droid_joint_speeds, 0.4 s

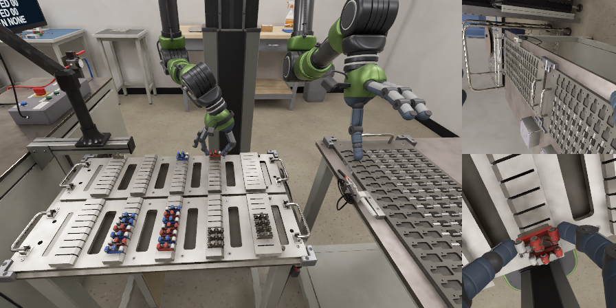R joints -19 -11 113 27 -82 124, 390 -78 72, 0 -13 -99, -24 -96 12, 59, tips 0 -28 145, 12 24 150, -12 74 147. L joints 0 14 113 0 -105 0, 671 221 303, 88 0 -47, -47 0 -88, 126, tips 0 75 145, 12 -74 147, -12 -74 147. Torso joints 694. Base. Camera 987 -71 512, -79 6 -61, 6 100 2

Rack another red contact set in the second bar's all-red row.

[0.00, 0.00, -0.02, 0.00, 0.03, 0.00, 0.56, 0.000, 0.000, 0.000, 0.000, 0.000, 0.000, 0.000, 0.000, 0.000, 0.00, 0.00, 0.00, 0.00, 0.00, 0.00, 0.00, 0.000, 0.000, 0.000, 0.000, 0.000, 0.000, 0.000, 0.000, 0.000, 0.000, 0.000, 0.000, 0.000]
